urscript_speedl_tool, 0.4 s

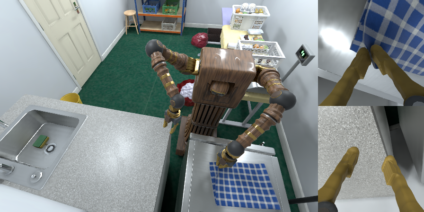R 26 753 413, -20 97 -17, 67 0 -75, 40. L 317 887 240, -8 99 -8, 62 -1 -78, 2. Camera 1796, -3 79 61, 100 4 0

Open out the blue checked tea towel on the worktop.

speedl(in_tool([0.000, 0.000, 0.000, 0.00, 0.00, 0.00]), a=5) # right
rq_move(154) # right
speedl(in_tool([-0.001, 0.024, -0.005, -0.03, -0.03, -0.02]), a=5) # left
rq_move(246) # left
